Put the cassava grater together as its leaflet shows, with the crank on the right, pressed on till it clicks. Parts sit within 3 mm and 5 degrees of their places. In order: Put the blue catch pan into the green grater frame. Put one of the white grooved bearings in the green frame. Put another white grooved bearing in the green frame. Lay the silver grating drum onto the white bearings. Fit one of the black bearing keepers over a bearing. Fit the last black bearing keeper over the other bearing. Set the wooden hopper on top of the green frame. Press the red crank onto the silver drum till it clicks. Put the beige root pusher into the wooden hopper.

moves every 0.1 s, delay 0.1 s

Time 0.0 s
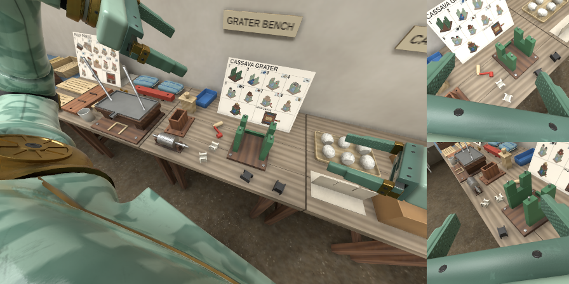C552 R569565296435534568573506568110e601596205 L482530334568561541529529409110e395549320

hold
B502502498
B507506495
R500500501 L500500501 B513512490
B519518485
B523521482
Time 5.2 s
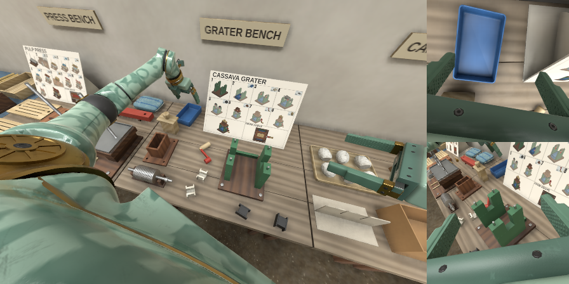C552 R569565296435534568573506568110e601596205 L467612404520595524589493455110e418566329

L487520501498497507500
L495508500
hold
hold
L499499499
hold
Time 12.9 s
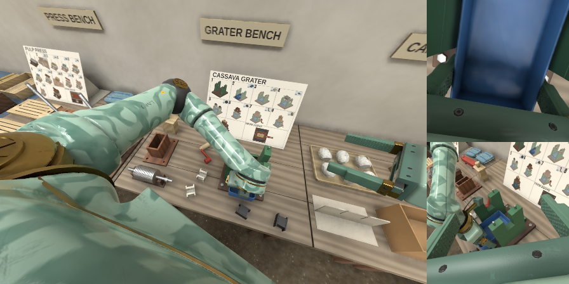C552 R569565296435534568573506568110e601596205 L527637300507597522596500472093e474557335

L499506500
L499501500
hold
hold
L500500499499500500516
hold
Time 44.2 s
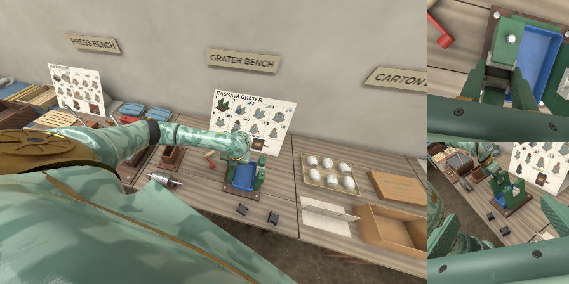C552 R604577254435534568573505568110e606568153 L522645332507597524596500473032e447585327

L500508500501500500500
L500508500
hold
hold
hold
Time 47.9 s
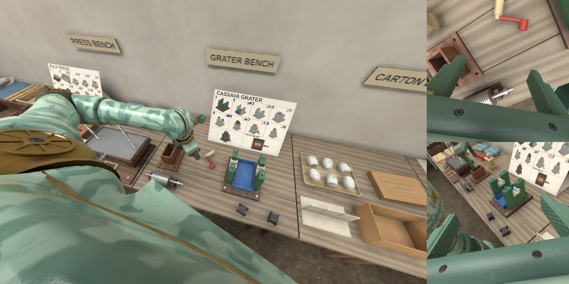C552 R604577254435534568573505568110e606568153 L475623337506596527550521416084e401557323

L459518503502518505500
L460520498502519505500
L463522493502519505500
L466525487502518505500
L469527482502518505500
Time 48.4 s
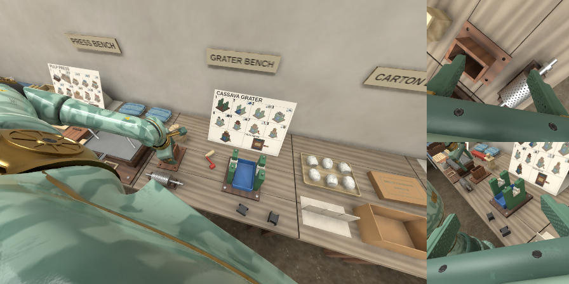C552 R604577254435534568573505568110e606568153 L454634337507596528516527405084e388545313

L473527479502518505500
L477528476502518505500
L481525476501516504500
L486521479501513503500
L492513486501508502500
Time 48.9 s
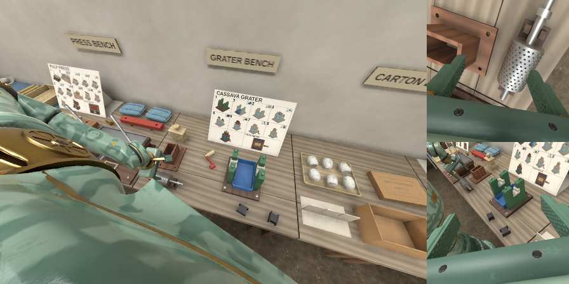C552 R604577254435534568573505568110e606568153 L440648326508595529481530406084e386543310

L497505494500503501500
hold
L500500500500500500500
hold
hold
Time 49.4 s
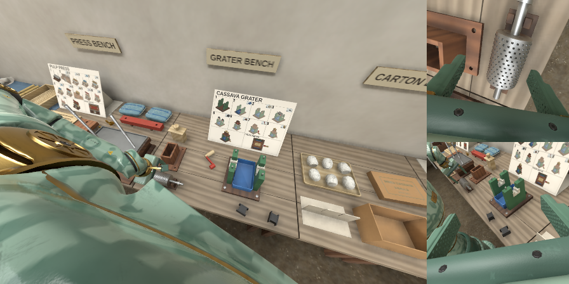C552 R604577254435534568573505568110e606568153 L438652322508595529474530408084e386545310

L500506501
L499516501
L499524501
L500528501
L500526500
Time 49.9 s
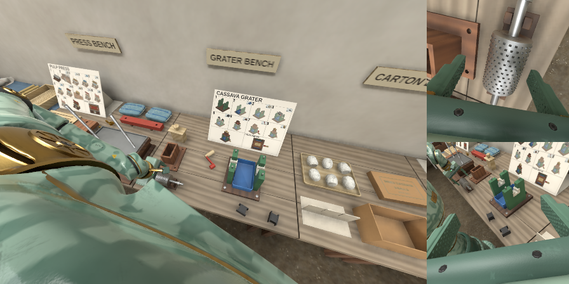C552 R604577254435534568573505568110e606568153 L437658323508595529474530408084e387550311

L499520499
L500511499
L500504499
hold
hold
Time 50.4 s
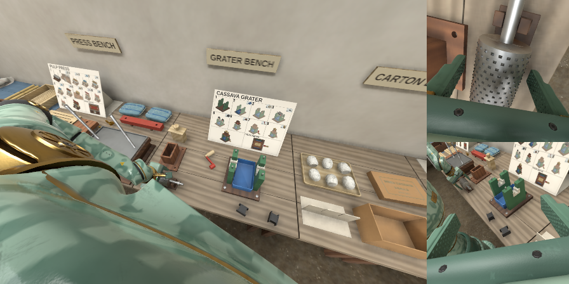C552 R604577254435534568573505568110e606568153 L438667323508595529474530408084e390557312

L500499500500500500460
L500500500500500500460
L500500500500500500460
L500500500500500500460
L500497500500500500490
L500487500500500500490
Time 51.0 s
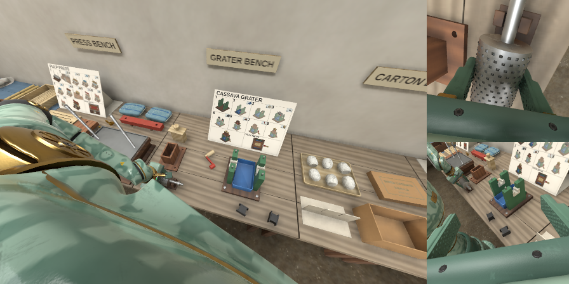C552 R604577254435534568573505568110e606568153 L437667323508595529474530408056e389557312

L504475501500500500490
L515466504
L526461506
L535461507501499500500
L540465506
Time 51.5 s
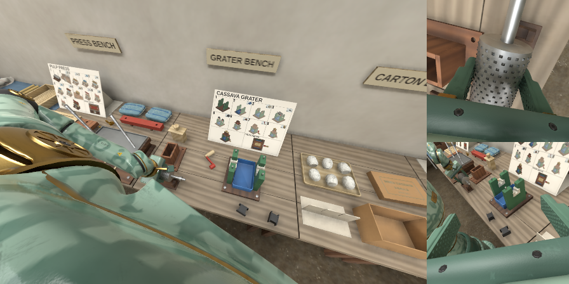C552 R604577254435534568573505568110e606568153 L443654324508595529474530408056e388550312

L544468505
L546471504
L548474504
L549476503
L550478503e538526522
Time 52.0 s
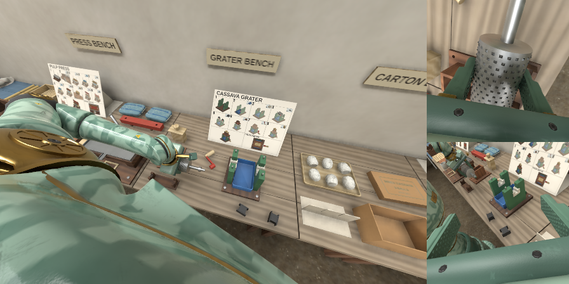C552 R604577254435534568573505568110e606568153 L467638327508595529474530408056e396559318

L550479502
L550481502
L551482501
L552484501
L552486500
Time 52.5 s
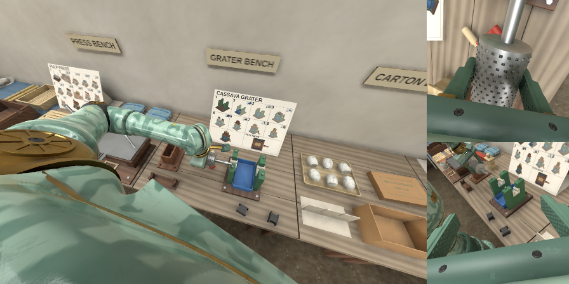C552 R604577254435534568573505568110e606568153 L494627328508595530474531408056e420571329

L552489500
L553492500
L553498500
L550506500
L543519500
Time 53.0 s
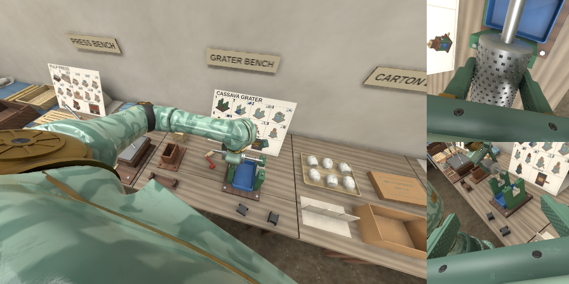C552 R604577254435534568573505568110e606568153 L523624329507595530474531409056e450575334

L533529499
L519531499
L507525499
L500513500
hold
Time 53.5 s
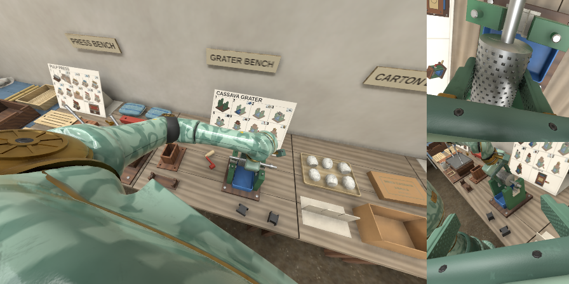C552 R604577254435534568573505568110e606568153 L538637329507595530474531409056e464582328

hold
L499499499
hold
hold
L499501500
L498506500500501501500
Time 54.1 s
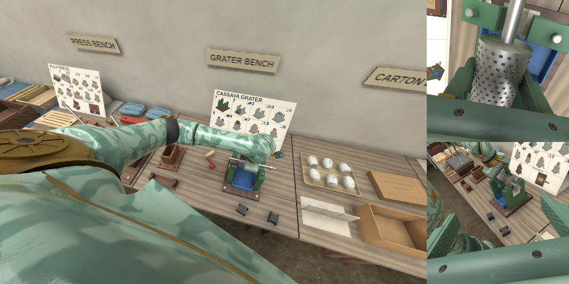C552 R604577254435534568573505568110e606568153 L538638328508595530474531409056e463583327

L497510500
L498510500
L499509500
L500508499
L500508499
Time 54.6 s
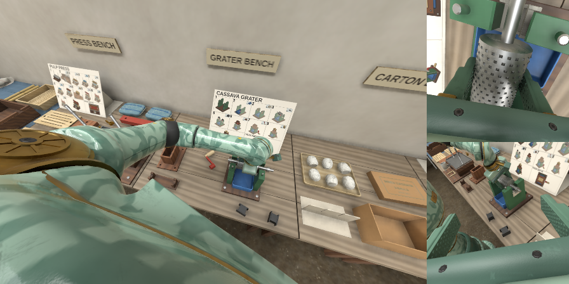C552 R604577254435534568573505568110e606568153 L537644329507595530473531409056e463585326

L499507499
L499507499
L499507500
L500505500
hold
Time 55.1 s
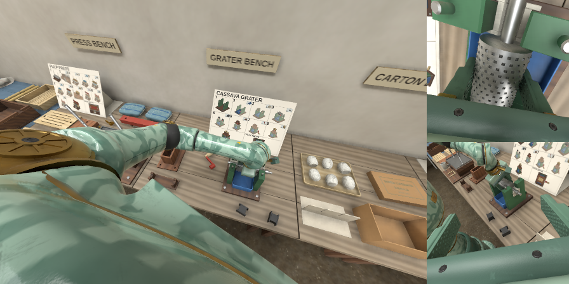C552 R604577254435534568573505568110e606568153 L537649329507595530473531409056e463587325

L499500499
hold
L500498500500500500500
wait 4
L500500500500500500518
hold
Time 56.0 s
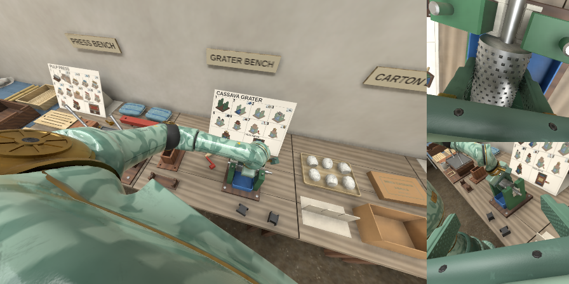C552 R604577254435534568573505568110e606568153 L538649329508595530473531409056e463587325

L499500499
hold
L499496500
L499487500
L499480500500500501500
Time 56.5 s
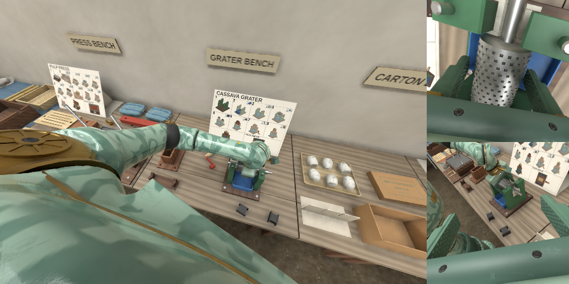C552 R604577254435534568573505568110e606568153 L537648329508595530473531409074e463586325

L500476499
L500474499
L499475497499501500500
L497478489497503499500
L494484473493505497500
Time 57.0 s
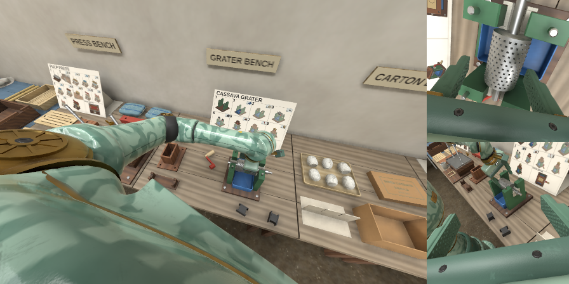C552 R604577254435534568573505568110e606568153 L537635328508595529472530409074e463582329

L491493459490507496500
L489503452488509496500
L489514451487510496500e482518489
L489524455487510495500
L491531460487509495500
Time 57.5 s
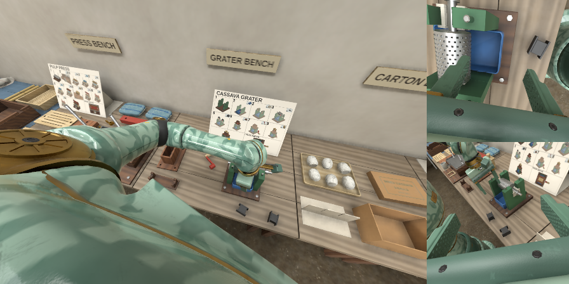C552 R604577254435534568573505568110e606568153 L532636305518598507459514410074e456585327

L492535465488509495500
L494535473489508496500
L496529481491507497500
L497519489494504497500
L498509495
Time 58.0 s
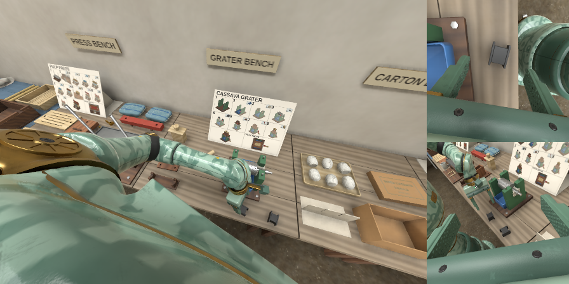C552 R604577254435534568573505568110e606568153 L529653290524596485447500415074e447594319

hold
hold
hold
L500510501500500500488
L500520501
L500526500e502504497
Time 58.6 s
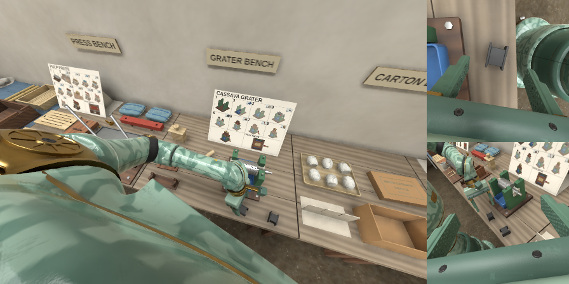C552 R604577254435534568573505568110e606568153 L528656289525595484447500415074e445596318

L500528499e508495506
L500523500e510491510
L499516501e508492508
L499509501e504496505
hold
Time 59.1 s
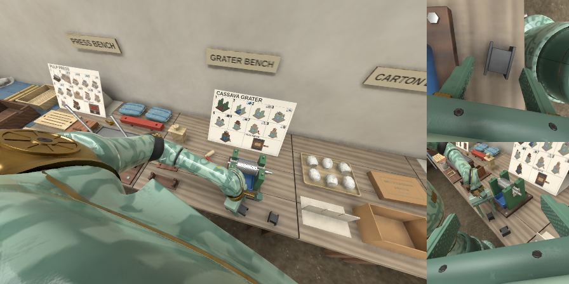C552 R604577254435534568573505568110e606568153 L528669289525595484447500415062e449594320

hold
hold
L499499500500500500460
L499499500500500500460
L500500500500500500460
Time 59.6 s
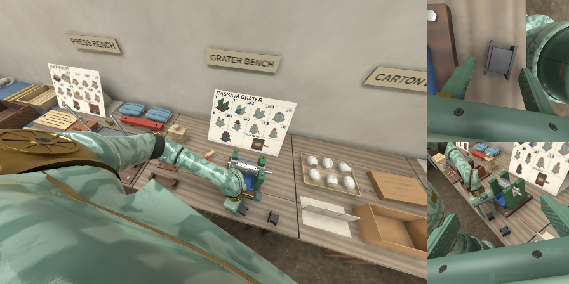C552 R604577254435534568573505568110e606568153 L528669290525595484447500415044e449593320

L500500500500500500467
L500498500
L500490500500498500500
L501481500499496500500
L501476501499490500500
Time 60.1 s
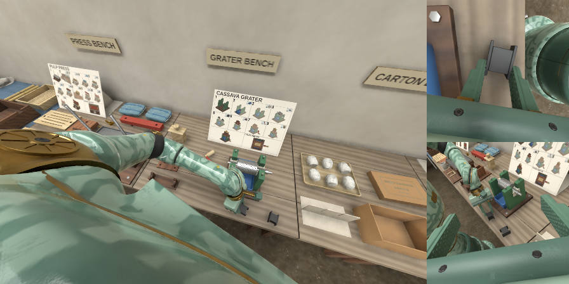C552 R604577254435534568573505568110e606568153 L528666290526595484449500414032e449593321

L502475502499484500500
L502474503499482499500
L503474503499482499500
L503475503498482500500
L503475504498482500500
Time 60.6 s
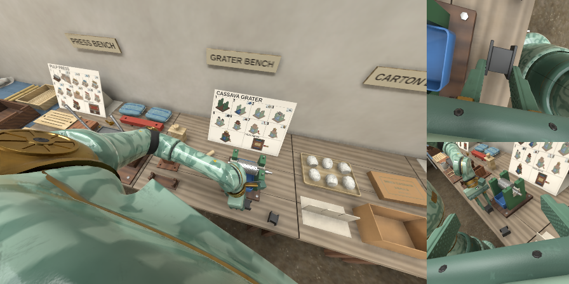C552 R604577254435534568573505568110e606568153 L530653291530595491476498403032e446591323

L503475504499482499500
L503475504499481499500
L503475505499481500500
L504475506499482500500
L505475507499482500500
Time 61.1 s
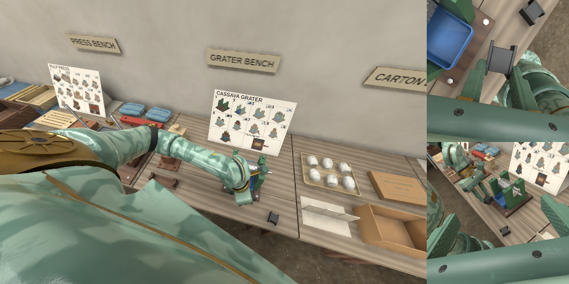C552 R604577254435534568573505568110e606568153 L531639294533594500511496401032e447589324

L505475507498482500500e510497502
L506476507498482500500
L506477509499481499500
L507478511499481499500
L509479513499482500500
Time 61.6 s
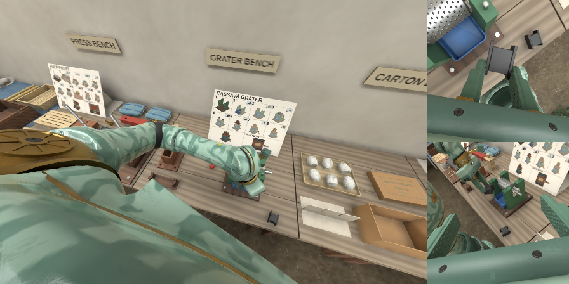C552 R604577254435534568573505568110e606568153 L534626298533594509545493411032e453586326

L511483515499482500500
L512486517499482500500
L513490519499482499500
L514495520499482499500
L514499521499481499500
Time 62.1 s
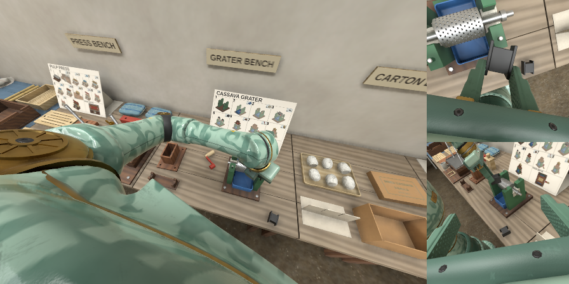C552 R604577254435534568573505568110e606568153 L541619308529594518572491431032e461581329

L515501520499482499500
L514504520499482499500
L513509519499482499500e512504494
L510513515499483499500e510507492
L507516511499485500500
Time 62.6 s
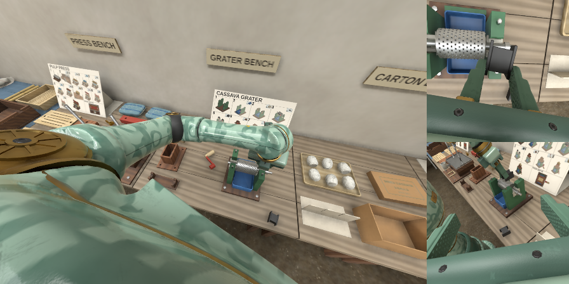C552 R604577254435534568573505568110e606568153 L549622318522594525591489460032e468581328

L504518506500490500500
L501518502500495499500
L500511500
L499503500
hold
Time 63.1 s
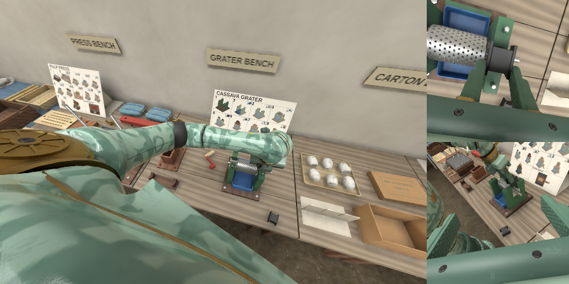C552 R604577254435534568573505568110e606568153 L551629321519594527595488473032e470584325

hold
L500503499
L499506498500501501500
L499507498
L500506499
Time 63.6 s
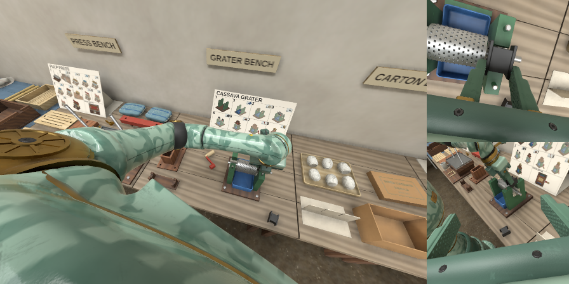C552 R604577254435534568573505568110e606568153 L550631320519595527595489472032e470585324

L501504500
L502502499
L502504499500500501500
L502505499500500502500
L501505499501500504500
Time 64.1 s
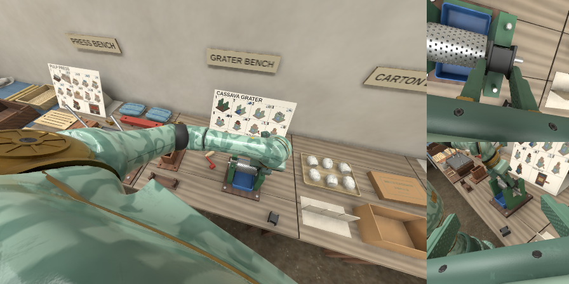C552 R604577254435534568573505568110e606568153 L551634320517595527596491472032e471586323

L501507499502500507500
L501508499502500507500
L501508499501500505500
L500508499
L500507500500501500500
